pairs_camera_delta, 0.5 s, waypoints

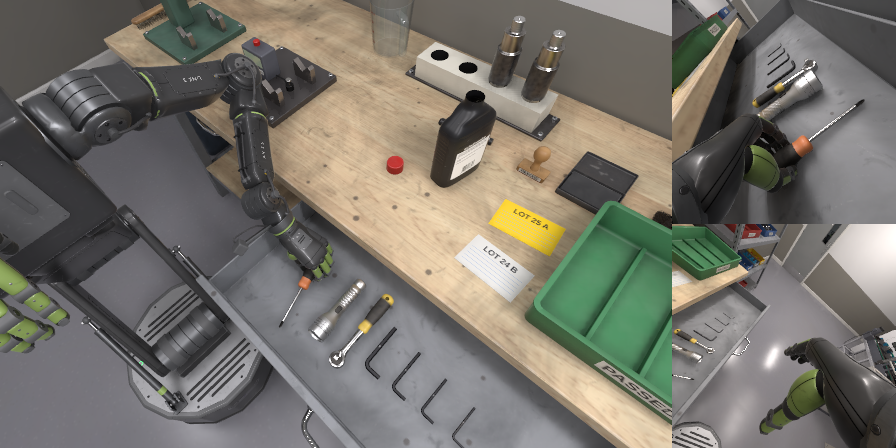R -307 57 373, 8 53 85, 71 56 -42, 96, tips 15 -12 123, 21 106 124, 4 106 125, -13 107 122, -28 104 102. L -60 113 900, 9 54 84, -82 -44 36, 25, tips 16 -26 124, 21 -66 125, 5 -66 125, -12 -64 122, -28 -63 109. Camera 834, -9 -53 -85

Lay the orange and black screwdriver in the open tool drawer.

R: position x=+0 y=+0 z=+0 | L: position x=+0 y=+0 z=+0 rotation rx=+0.2 ry=-0.3 rz=-0.4 grip=+16 thumb thumb_x=+0 thumb_y=+12 thumb_z=-1 index index_x=+0 index_y=-12 index_z=+0 middle middle_x=+0 middle_y=-10 middle_z=-1 ring ring_x=+0 ring_y=-11 ring_z=+0 little little_x=+0 little_y=-12 little_z=+1
